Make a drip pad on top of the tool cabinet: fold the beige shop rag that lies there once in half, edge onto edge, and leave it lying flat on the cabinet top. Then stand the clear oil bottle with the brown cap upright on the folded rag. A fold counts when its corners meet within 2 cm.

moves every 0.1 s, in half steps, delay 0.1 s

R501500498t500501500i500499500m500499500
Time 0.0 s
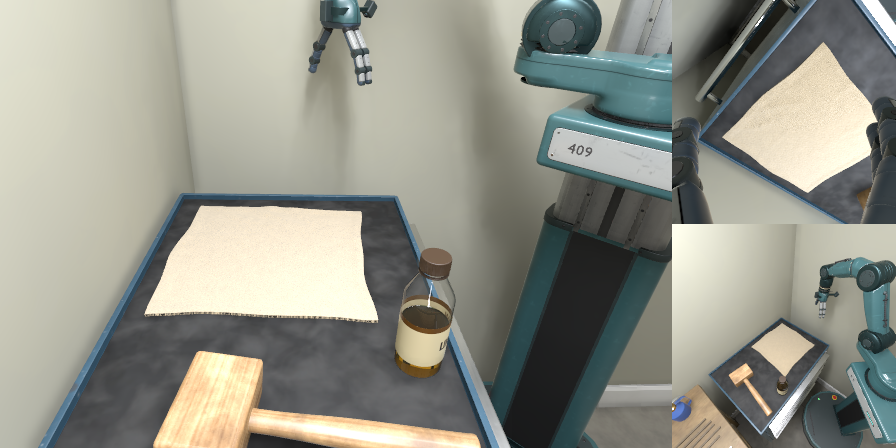C530 R503540459500600500575500433106t500437622i510562623m490562623e555465440

R503504488500502500500t500509500i500491500m500491500
R505508472500508500500t500512500i500488500m500488500
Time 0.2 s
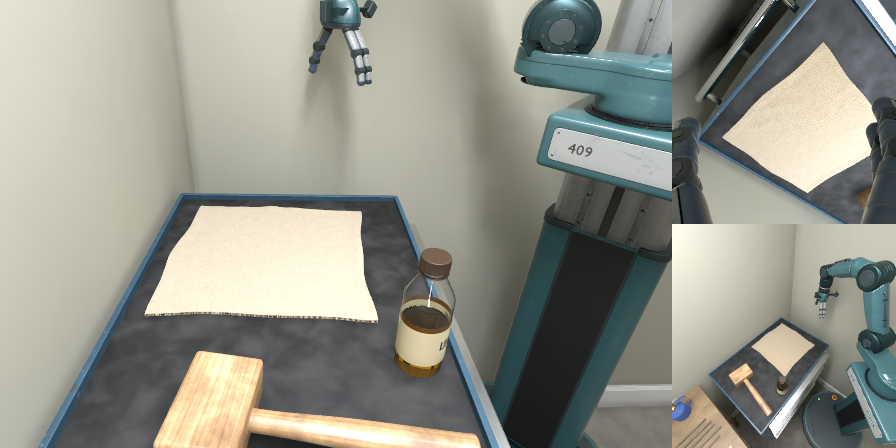C530 R503540458500600500574500433106t500439623i510559624m490559624e555465440

R508516453500514500500t500511499i500489499m500489499
R508524436500518500500t500508499i500490499m500490499
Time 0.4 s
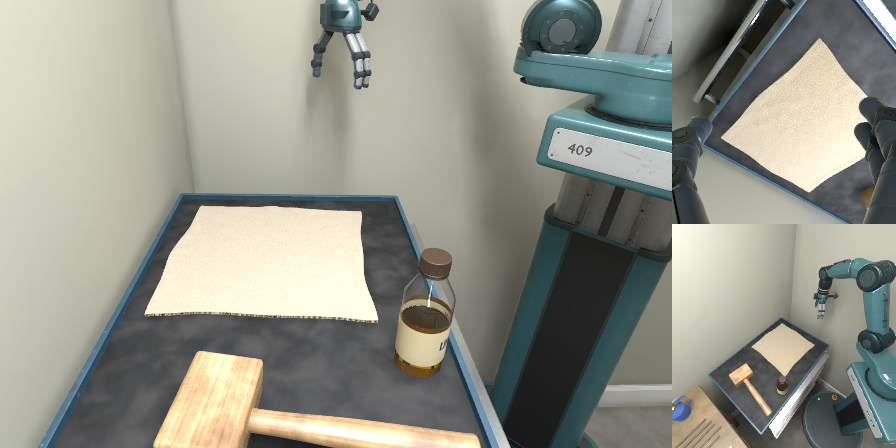C530 R503541455500600500572500430092t500446623i510552624m490552624e555465439

R510530422500520500500t500507500i500489500m500489500
R513536412500524500500t500506500i500488500m500488500
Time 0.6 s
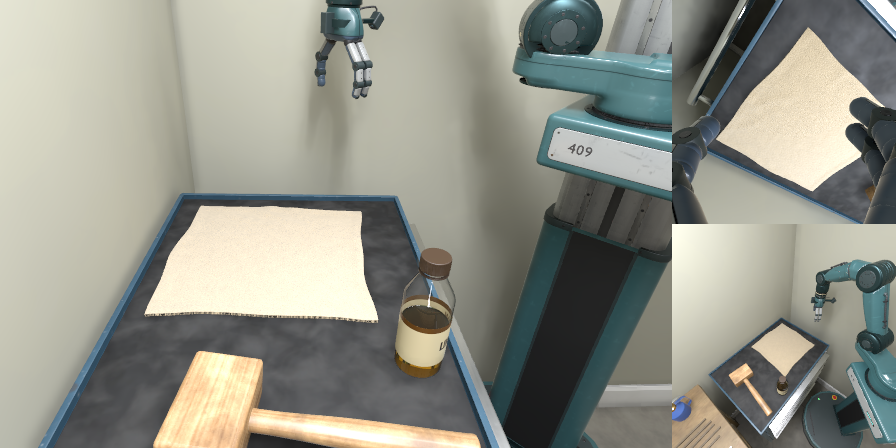C530 R504544448500600500567500425081t500451622i510547623m490547623e555464435

R514536407500526500500t500506500i500488500m500488500
R513538404500528500500t500507500i500488500m500488500
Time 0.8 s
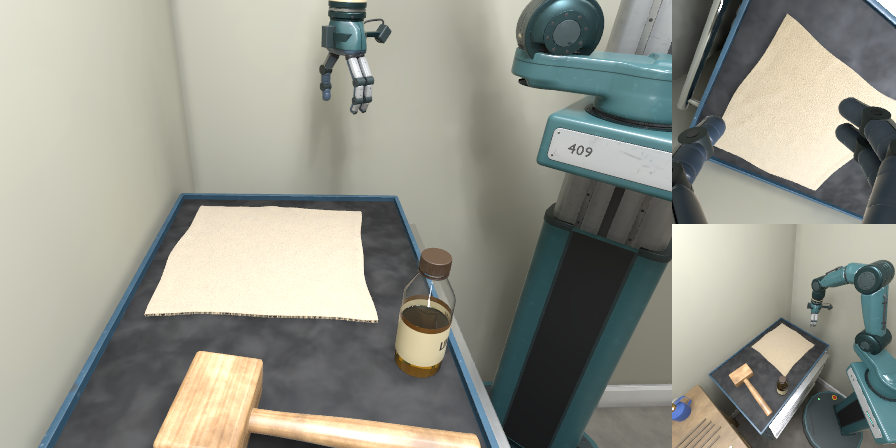C530 R506548438500600500559500419070t500455622i510539623m490539623e555463431

R513538404500528500500t500508500i500488500m500488500
R515538405500526500500t500508500i500495500m500495500
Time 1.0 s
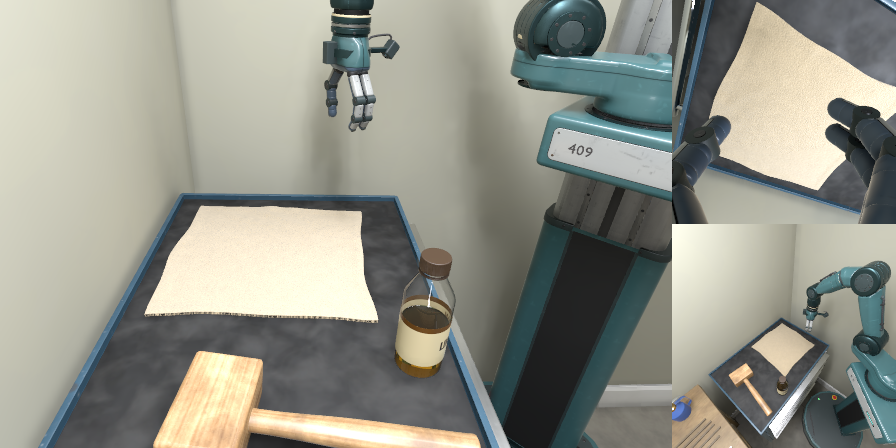C530 R507554425500600500548500412057t500460622i510531623m490531623e553462423

R515538405500526500500t500509500i500495500m500495500
R515538405500528500500t500509500i500496500m500496500
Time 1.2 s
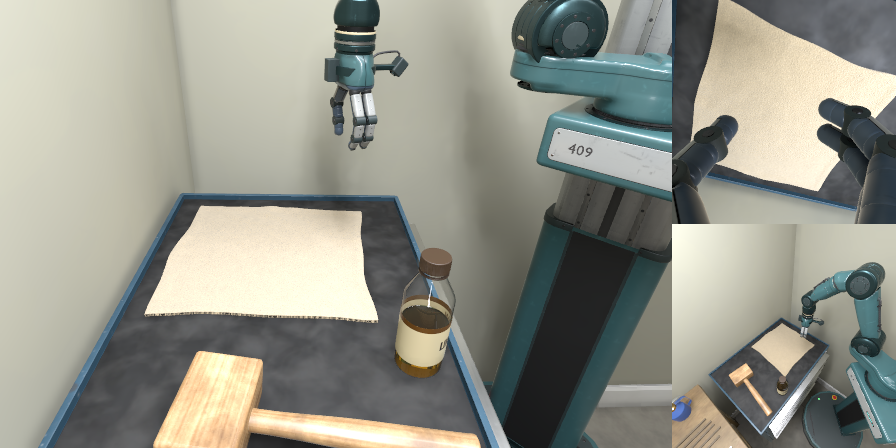C530 R508557417500600501541500409051t500463622i510529623m490529623e552462420

R515536405498528499500t500504500i500499500m500499500
R515536405498528501500t500507499i500493499m500493499
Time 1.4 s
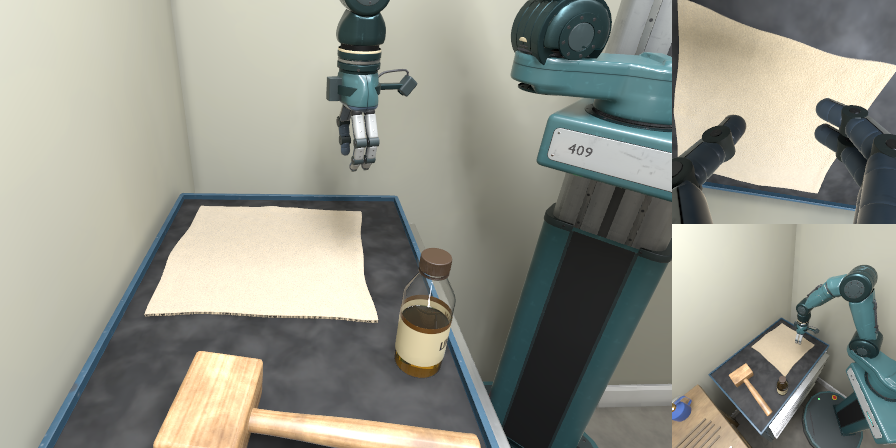C530 R510561406500600501531500405043t500469622i510526623m490526623e550463413

R516538407499528502500t500504500i500498500m500498500
R516536409500526500500t500507499i500495499m500495499
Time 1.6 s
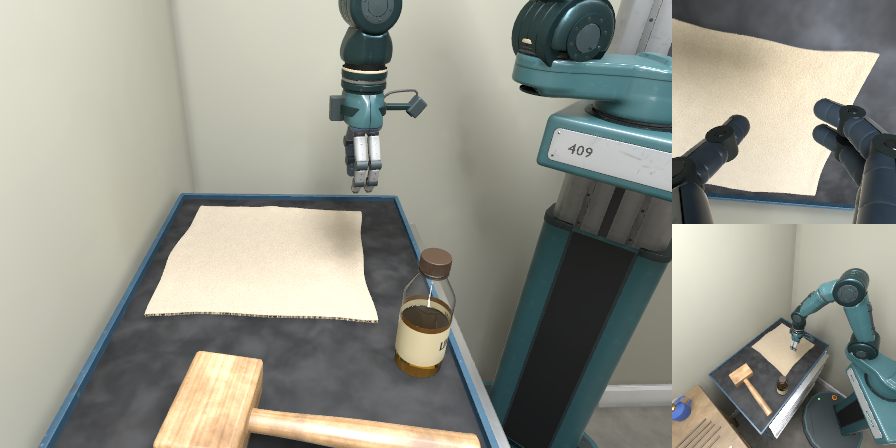C530 R511566396500600500521500402038t500471622i510524623m490524623e548465407

R511532418500524500500t500515497i500490498m500490498
R510528430499520502500t500501500i500502500m500502500
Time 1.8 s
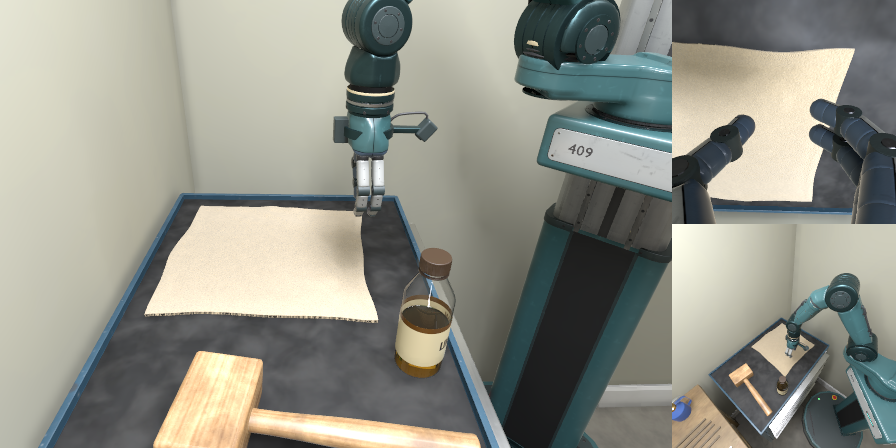C530 R513570386500600501512501401033t500475622i510522623m490522623e546467399

R510522447498516501500i500504501m500504501
R508514463498512499500
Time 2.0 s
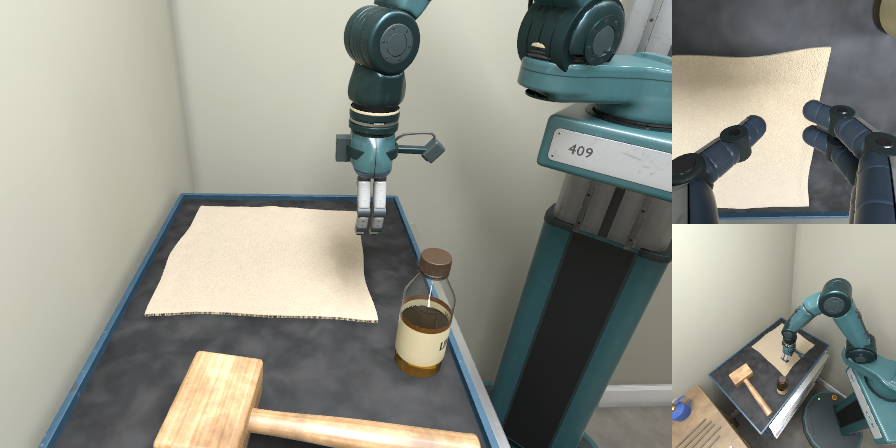C530 R513573379500600501504501400026t500479621i510520622m490520622e544469393

R506508479
hold
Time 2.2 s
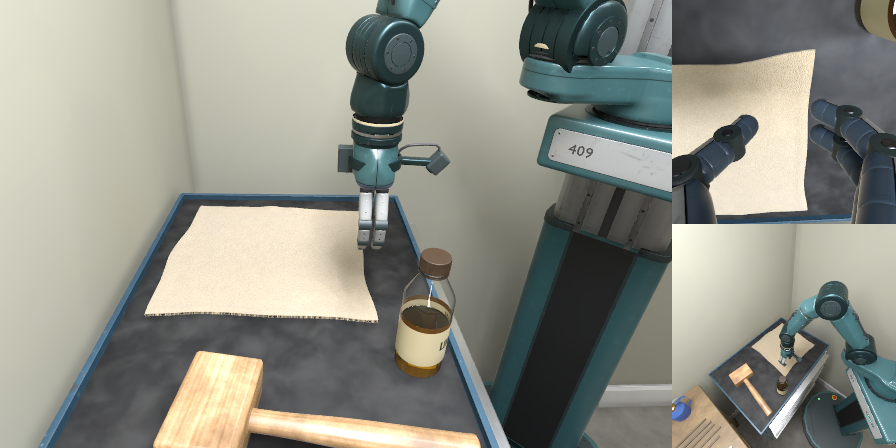C530 R514575375500600500500500400034t500475622i510524623m490524623e543470389

hold
hold
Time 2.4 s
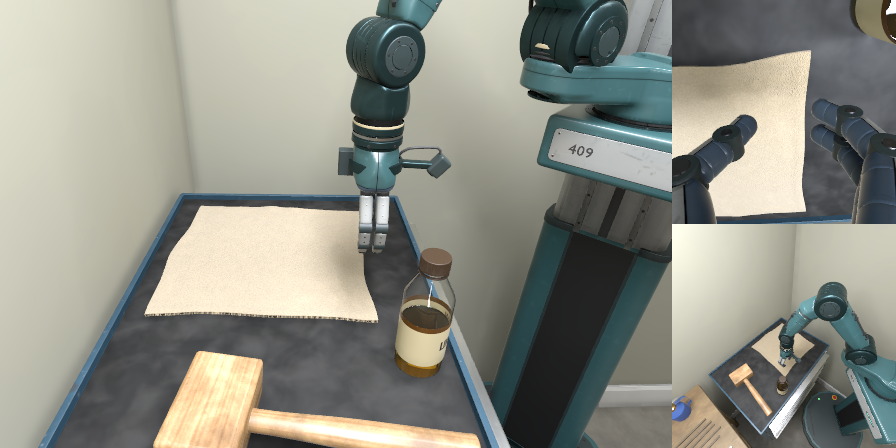C530 R514575374500600500500500400035t500475622i510524623m490524623e543470389

hold
R502498501
hold
R504498501
hold
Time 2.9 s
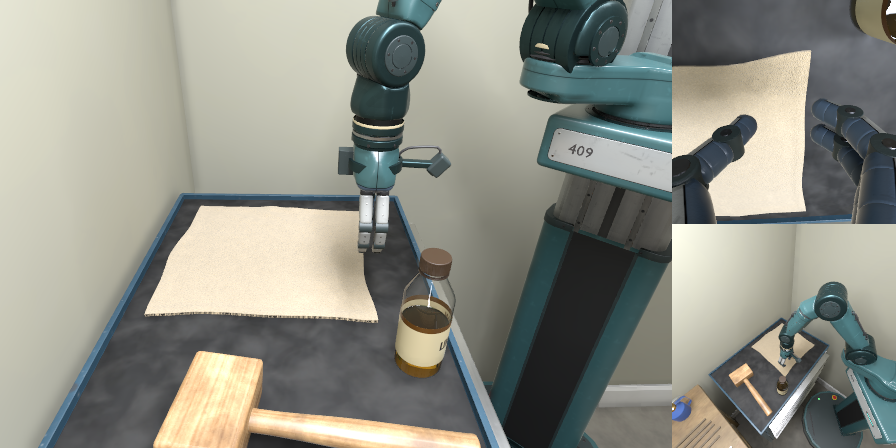C530 R514574374500600500501500400035t500475622i510524623m490524623e543470389

hold
R501498502500502500500
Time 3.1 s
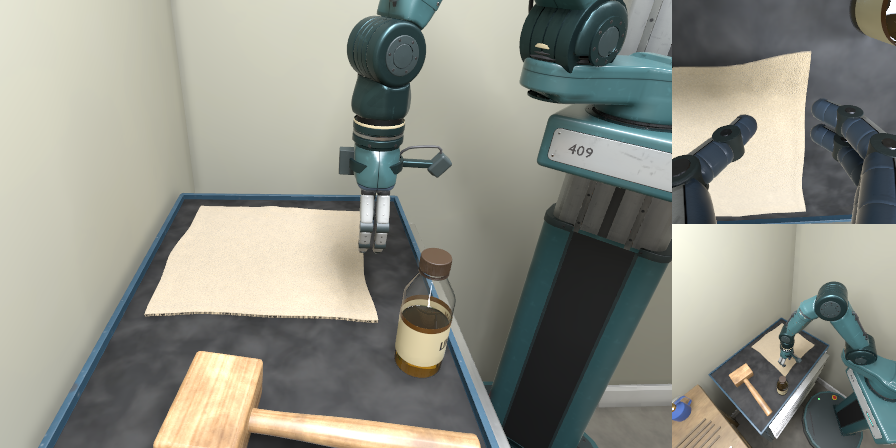C530 R514574375500600500501500400035t500475622i510524623m490524623e544470389

R501504502
R502518501e499520502
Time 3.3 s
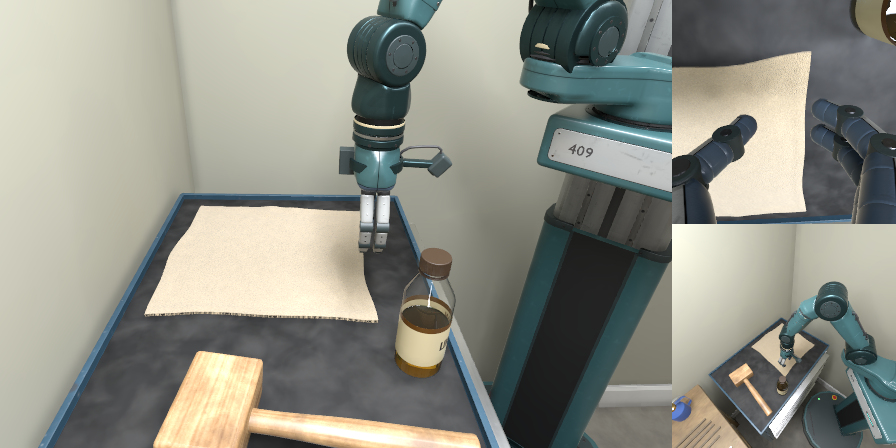C530 R514574375500600500500500400035t500475622i510524623m490524623e544470389

R502534501e501536502
R502546501e500546500
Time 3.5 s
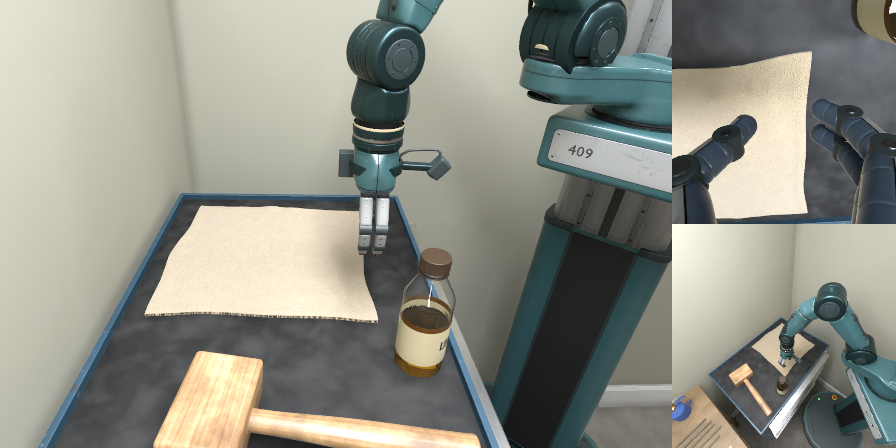C530 R514576375500600500500500400035t500475622i510524623m490524623e543472389

R502550501e497548497
R502548501e497546497
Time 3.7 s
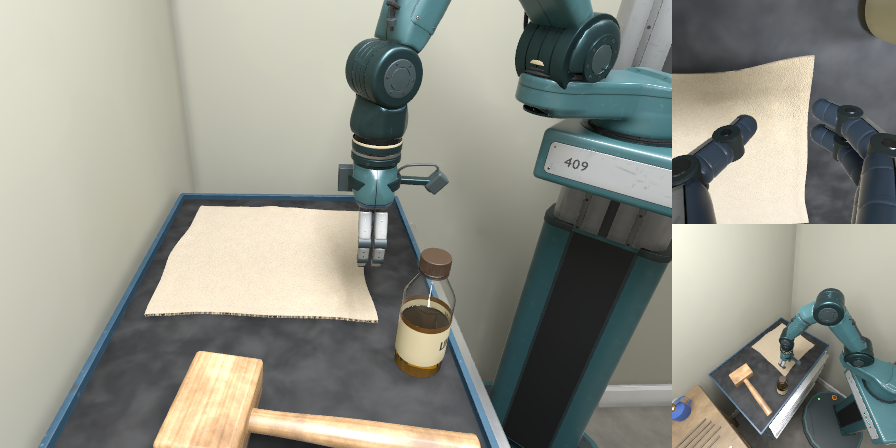C530 R514582375500600500500500400035t500475622i510524623m490524623e543477389

R502540501e502540501
R502526501e507532504
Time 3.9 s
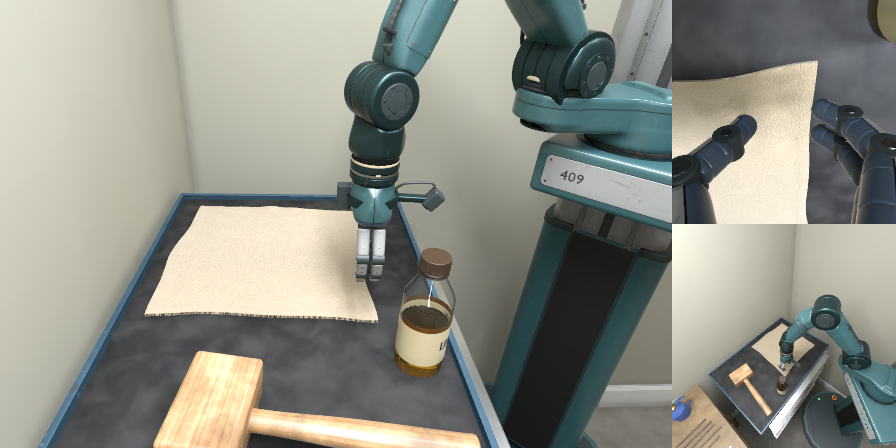C530 R514587375500600500500500400035t500475622i510524623m490524623e543482388

hold
hold
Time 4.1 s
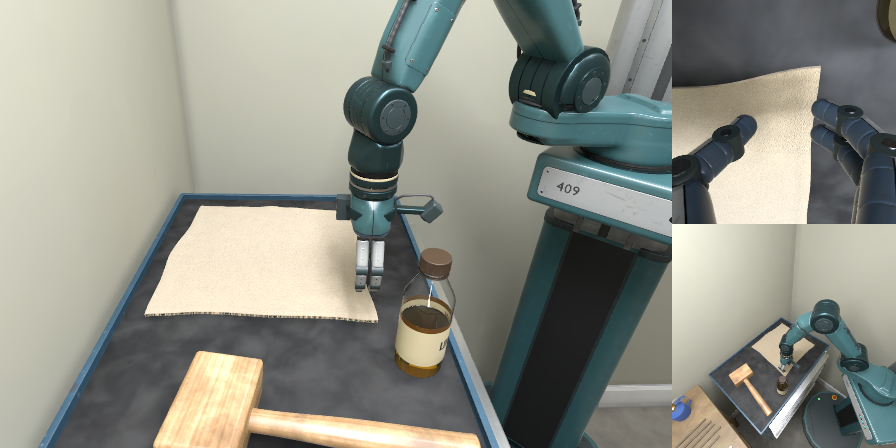C530 R514591375500600500500500400035t500475622i510524623m490524623e543486389

hold
hold
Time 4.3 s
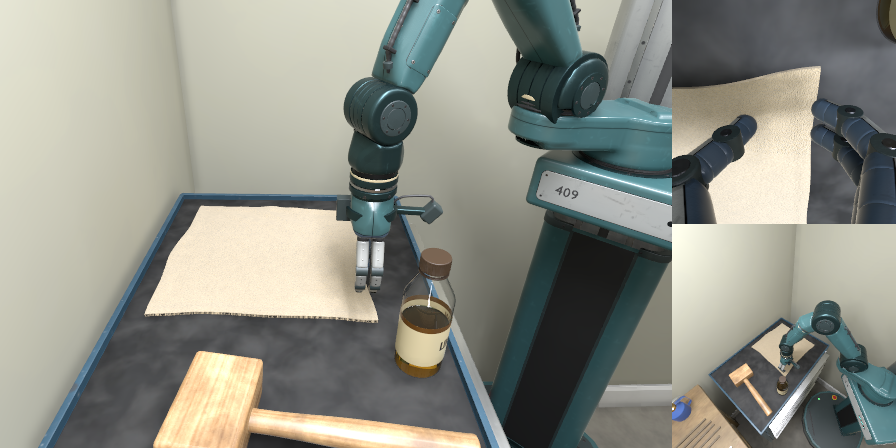C530 R514590375500600500500500400035t500475622i510524623m490524623e543486389

hold
R502514501
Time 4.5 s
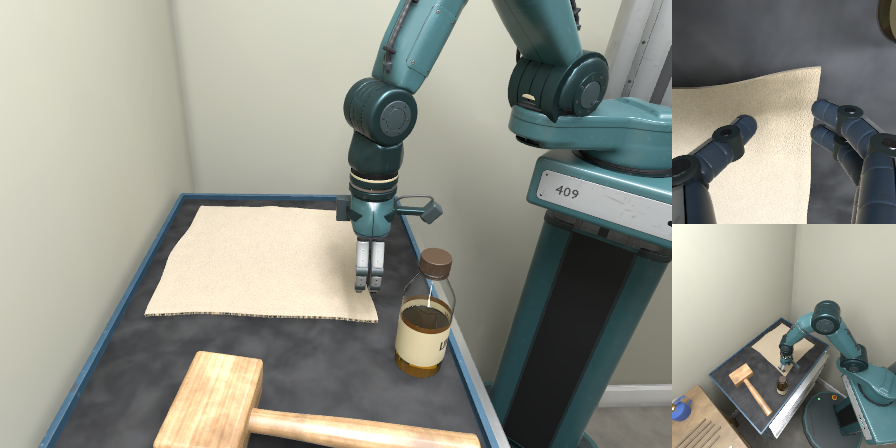C530 R514591374500600500500500400035t500475622i510524623m490524623e543486389

R500528500499500502500
R498536499
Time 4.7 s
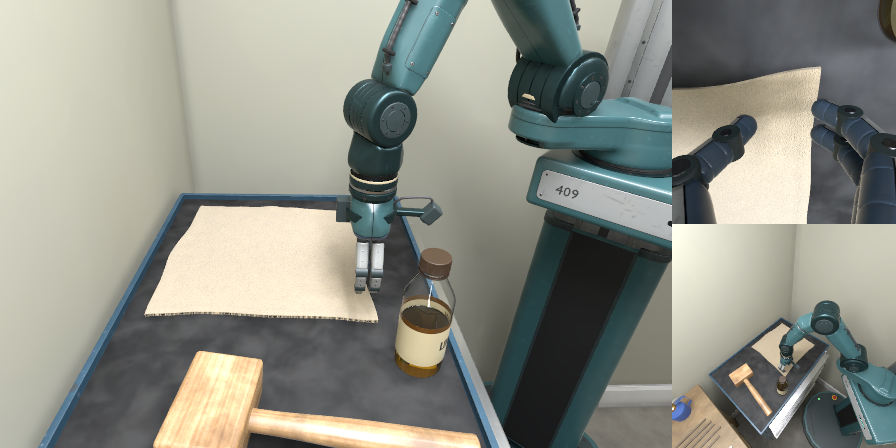C530 R514592375500600500500500400035t500475622i510524623m490524623e543487389

R498536499
R500532500
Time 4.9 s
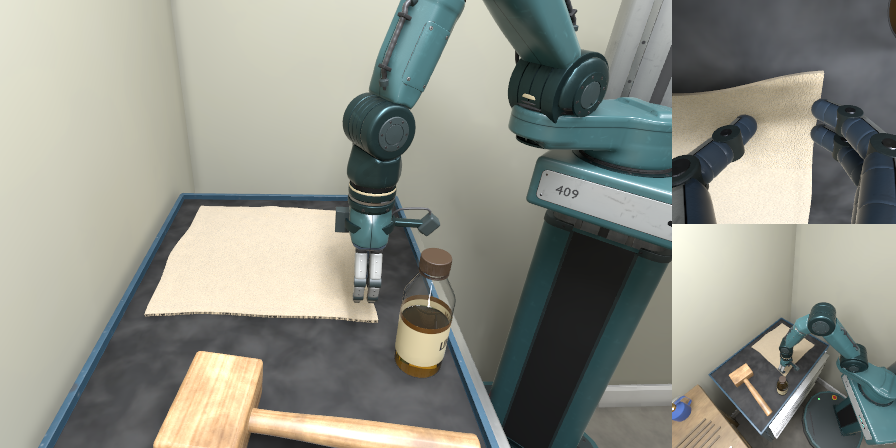C530 R514597374500600500500500400035t500475622i510524623m490524623e539491387

R500526500
R501514502
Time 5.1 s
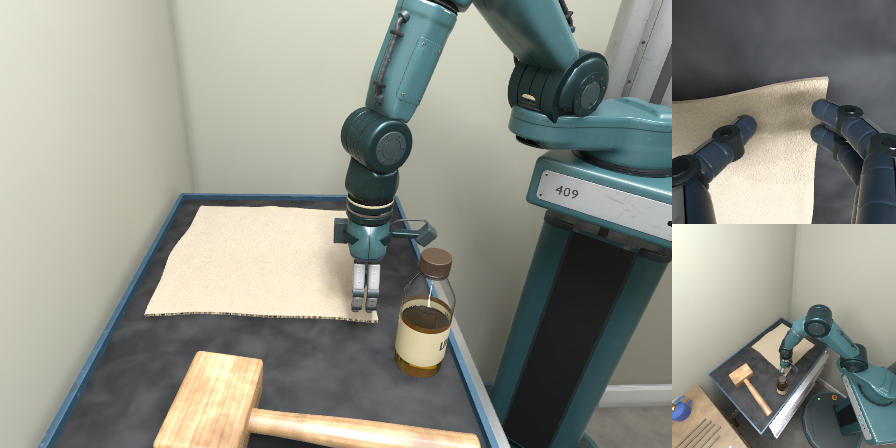C530 R514601374500600500500500400035t500475622i510524623m490524623e537493386

hold
hold
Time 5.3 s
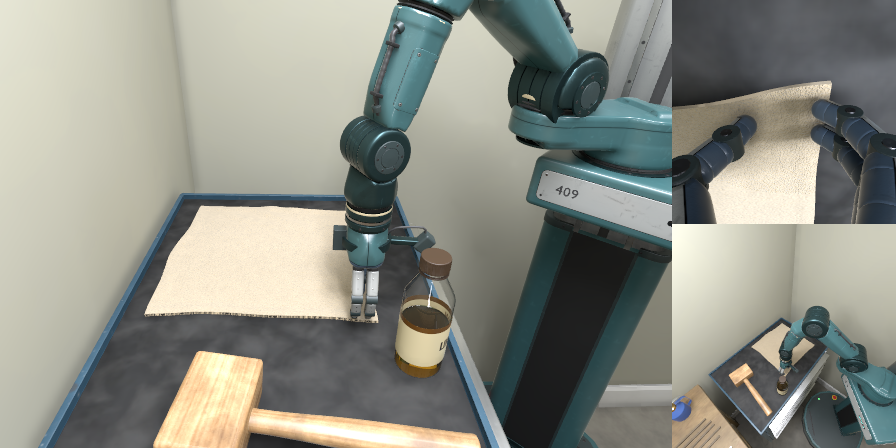C530 R513602374500600500500500400035t500475622i510524623m490524623e537493386

hold
R502500501
hold
R502502501
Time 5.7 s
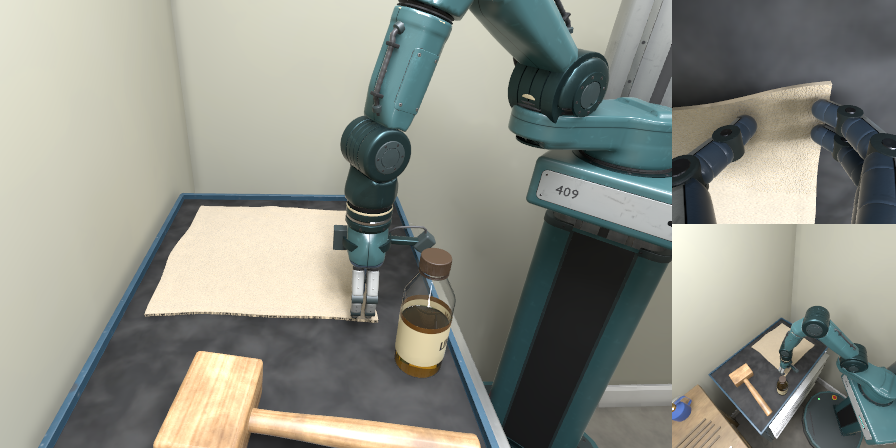C530 R513602374500600500500500400035t500475622i510524623m490524623e537493386

hold
hold
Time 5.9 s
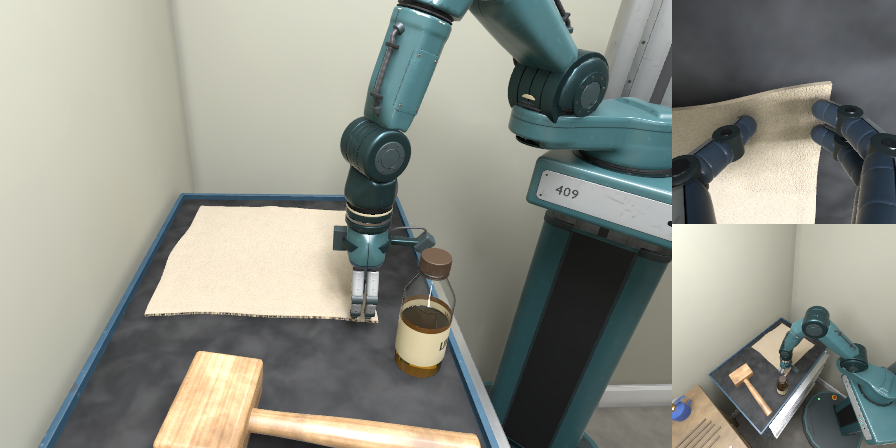C530 R513602374500600500500500400035t500475622i510524623m490524623e537494386

R502500501
R502502501t500504500i500496500m500496500
Ri500495500m500495500
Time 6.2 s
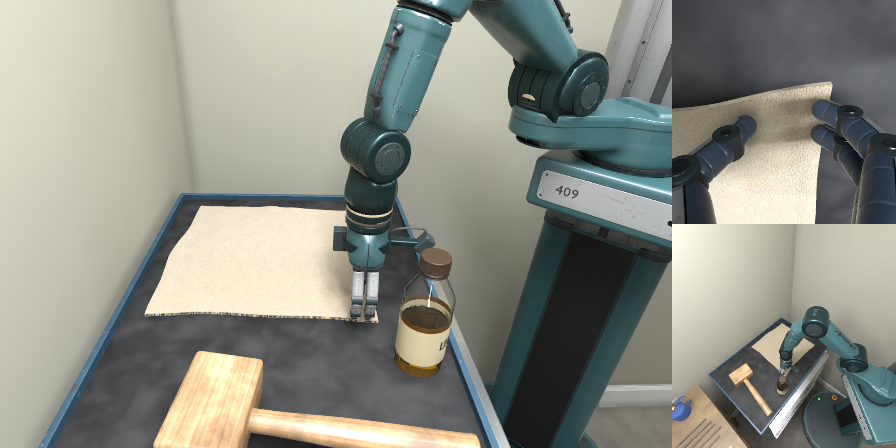C530 R513602374500600500500500400034t500475622i510524623m490524623e537494386

Rt500504500i500495500m500495500
Rt500504500i500495500m500495500
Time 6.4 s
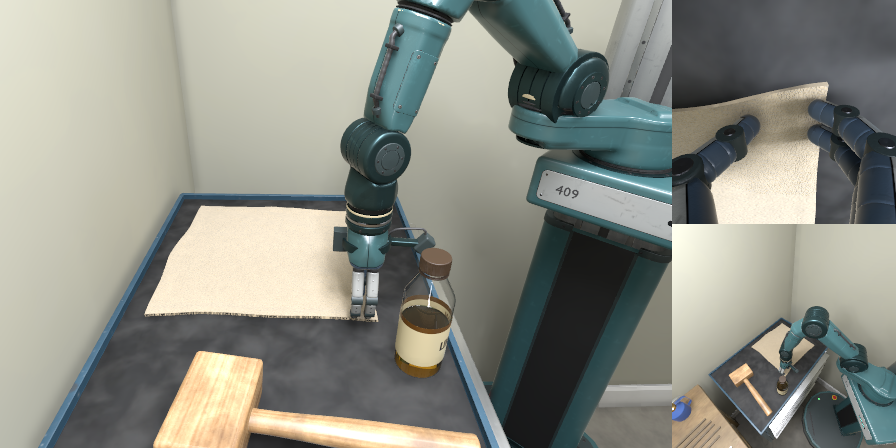C530 R513602374500600500500500400029t500478622i510521623m490521623e537494386

Rt500504500i500495500m500495500
R502502501t500504500i500495500m500495500
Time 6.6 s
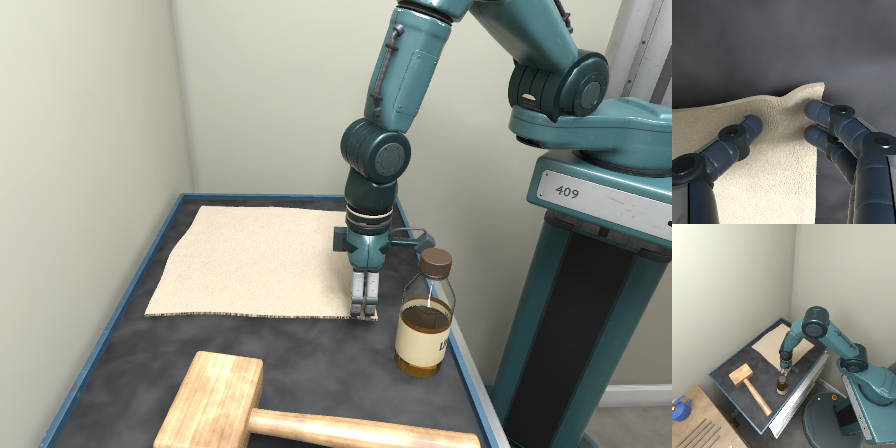C530 R513602374500600500500500400023t500480622i510518623m490518623e537494386

Rt500504500i500495500m500495500
Rt500504500i500495500m500495500
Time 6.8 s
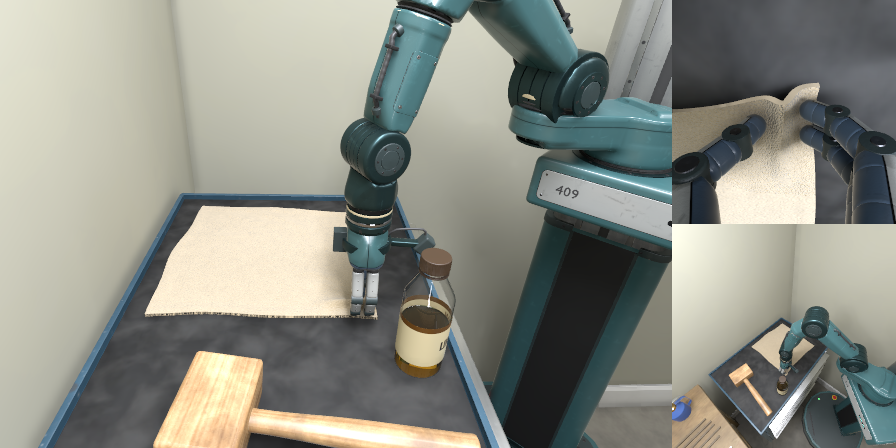C530 R513602374500600500500500400020t500482622i510516623m490516623e537494386

Rt500504500i500495500m500495500
Rt500504500i500495500m500495500
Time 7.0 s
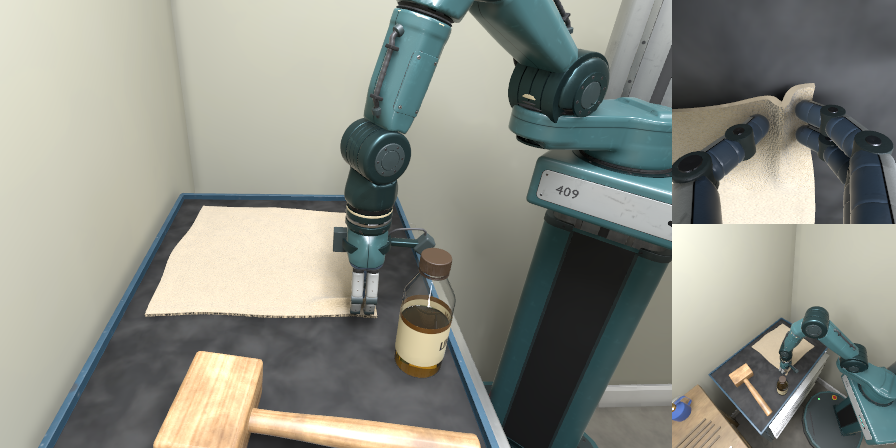C530 R513602374500600500500500400015t500484622i510513623m490513623e537494386

Rt500505500i500495500m500495500
Ri500496500m500495500
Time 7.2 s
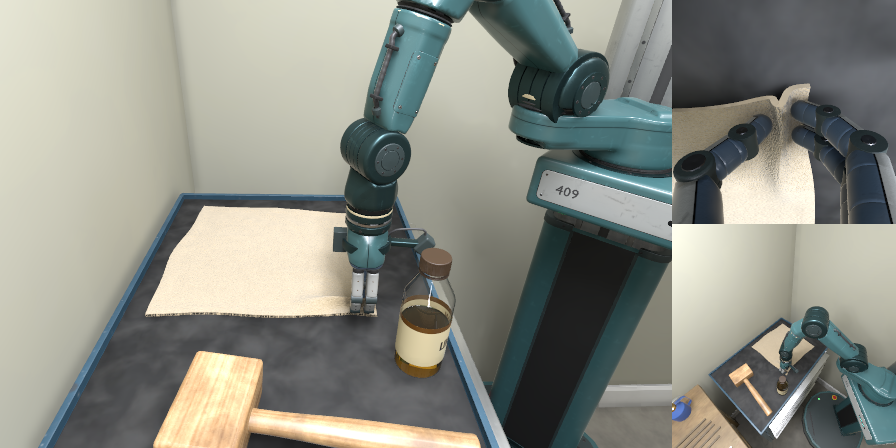C530 R513602374500600500500500400009t500486622i510510623m490510623e537494386

Rt500505500i500495500m500495500
Rt500505500i500495500m500495500
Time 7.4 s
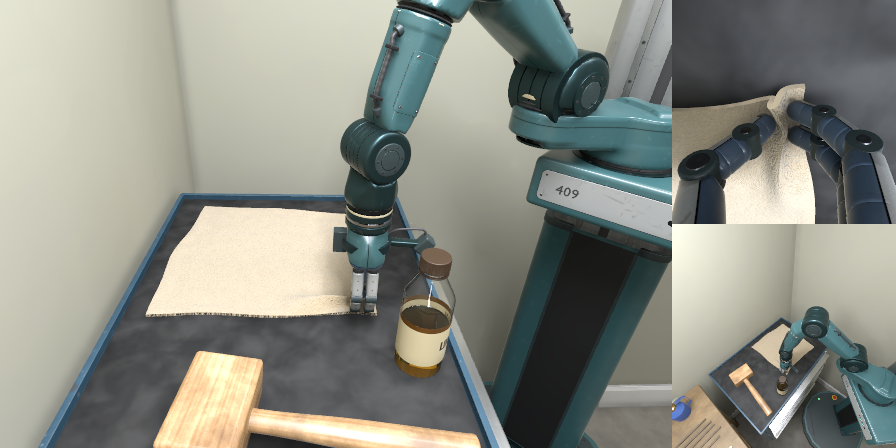C530 R513602374500600500500500400006t500488622i510508623m490508623e537494386

Rt500505500i500495500m500495500
Rt500501500i500494500m500494500
Rt500501499i500493499m500494499
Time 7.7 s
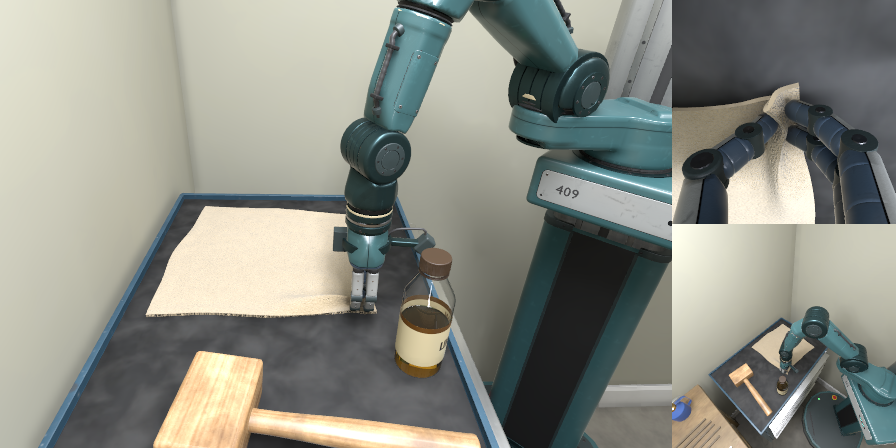C530 R513602374499600500500500400003t500489623i510507624m490506624e537494386

Ri500492499m500493499
R503502503t500507498i500496498m500496498
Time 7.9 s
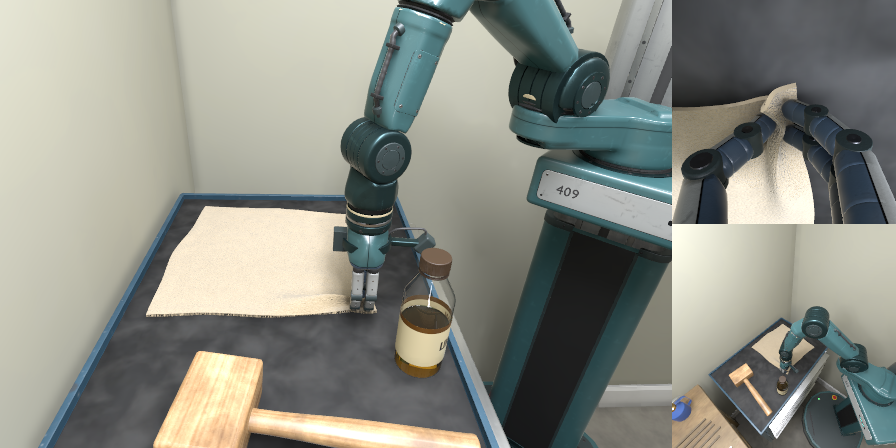C530 R513602374499600500500500400003t500487623i510504624m490504624e537494386

Rt500512495i500494496m500494496
Rt500516494i500491495m500491495
hold
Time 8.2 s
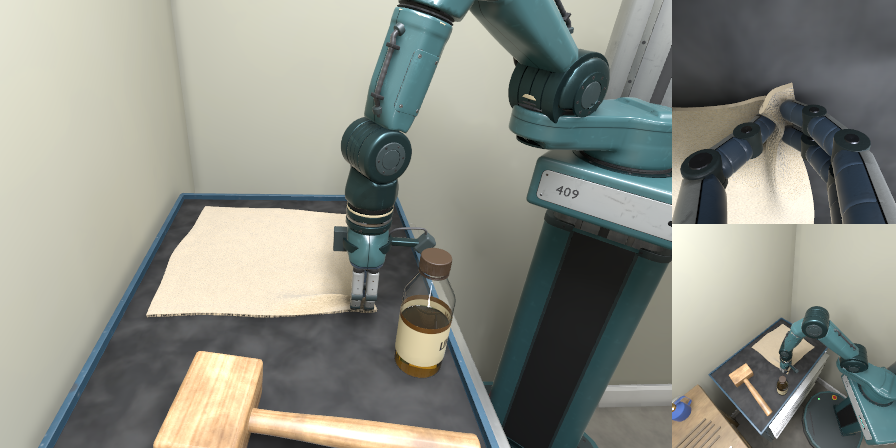C530 R514602374500600500500500400001t500488623i510504624m490504624e537494386

Ri500491496m500491496
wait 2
R504484501
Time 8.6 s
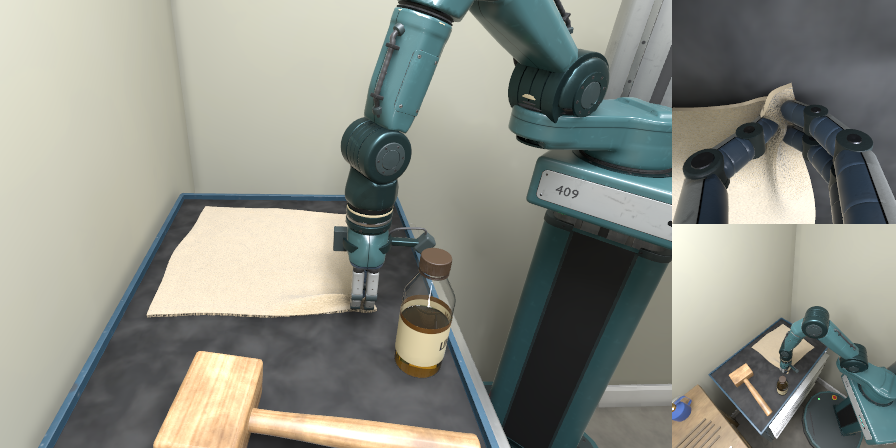C530 R514602374500600500500500400001t500489623i510505624m490504624e537494386

R504464499
R508446502501498498500
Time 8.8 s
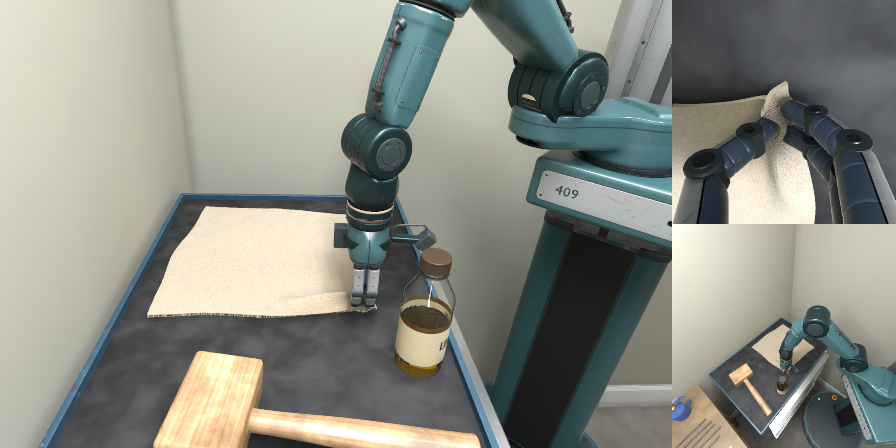C530 R514598374500600500500500400001t500489623i510505624m490504624e539491387

R510434509
R513430530
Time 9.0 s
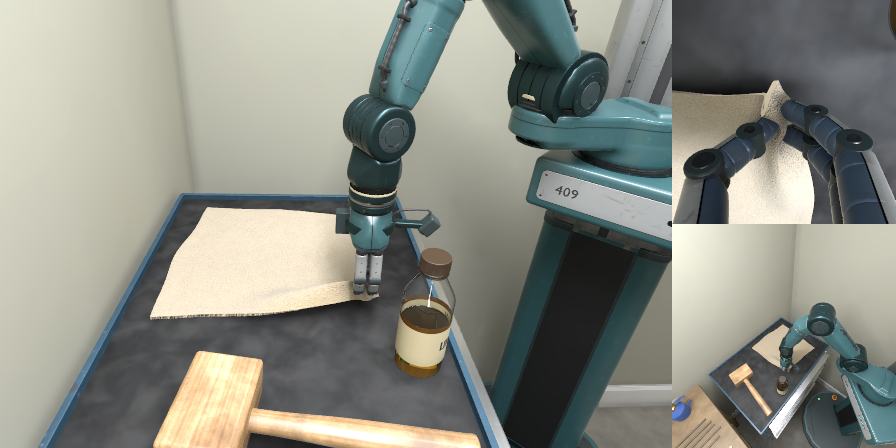C530 R515591375500600500501500400001t500489623i510505624m490504624e543486389

R515432554
R516442574
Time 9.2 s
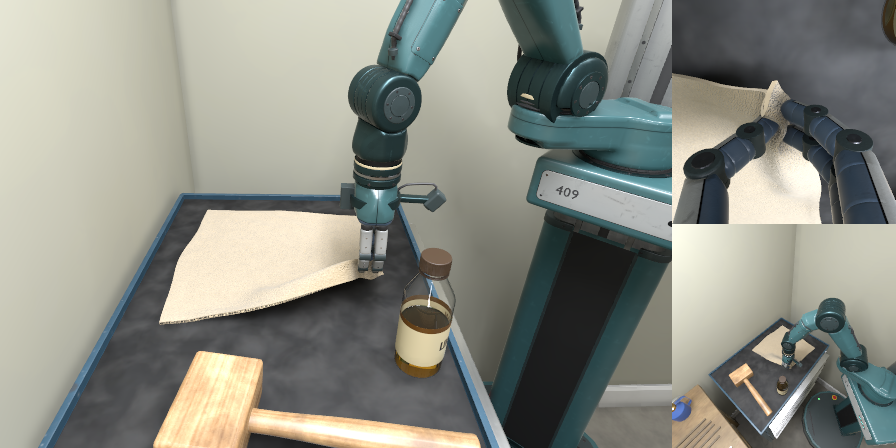C530 R516584380500600500501500400001t500489623i510505624m490504624e549481395

R515458587
R511478592
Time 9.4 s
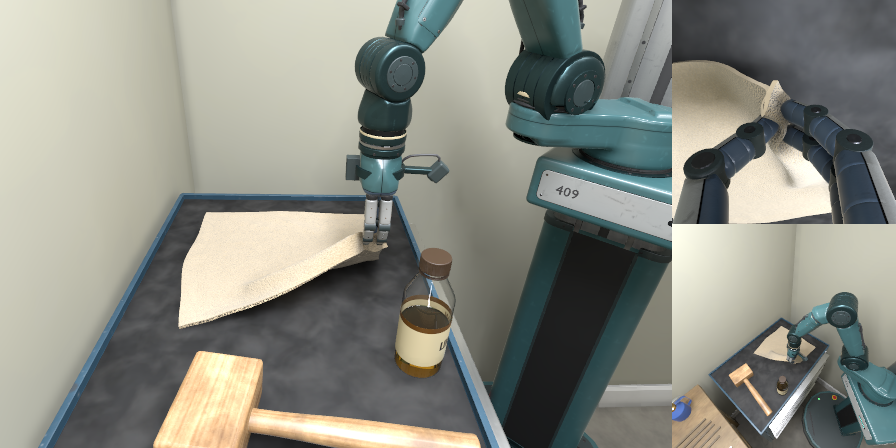C530 R518579390500600500501500400001t500489623i510505624m490504624e553478402

R509496593
R507514593
